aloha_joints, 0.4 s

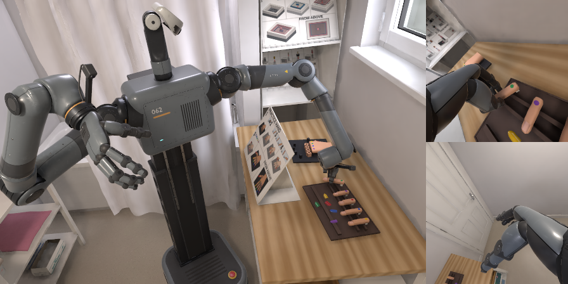R joints 29 69 23 122 -93 91 -89, 450 -186 616, 23 77 -59, 88 -43 -22, 96, tips 17 -13 122, 29 106 123, 6 107 125, -18 107 121. L joints 40 87 -90 81 -110 65 -32, 313 590 50, 3 3 -100, 63 -77 0, 12, tips 16 -31 124, 25 -60 125, 6 -60 125, -13 -40 60. Torso joints 794. Base. Camera 965 -244 953, -76 33 -56, 46 88 -11
[0.693, 1.520, -1.569, 1.409, -1.927, 1.142, -0.554, 0.13, 0.016, -0.031, 0.124, 0.025, -0.060, 0.125, 0.006, -0.060, 0.125, -0.013, -0.040, 0.060, 0.503, 1.213, 0.394, 2.133, -1.623, 1.586, -1.556, 1.00, 0.017, -0.013, 0.122, 0.029, 0.106, 0.123, 0.006, 0.107, 0.125, -0.018, 0.107, 0.121, 0.794, 0.000, 0.000, 0.000]

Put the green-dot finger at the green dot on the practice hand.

[0.663, 1.776, -1.568, 1.631, -1.881, 1.125, -0.549, 0.00, 0.020, -0.060, 0.112, 0.024, -0.042, 0.118, 0.006, -0.046, 0.118, -0.013, -0.041, 0.057, 0.507, 1.214, 0.390, 2.132, -1.623, 1.585, -1.554, 1.00, 0.017, -0.013, 0.122, 0.029, 0.106, 0.124, 0.006, 0.107, 0.125, -0.018, 0.107, 0.121, 0.794, 0.000, 0.000, 0.000]
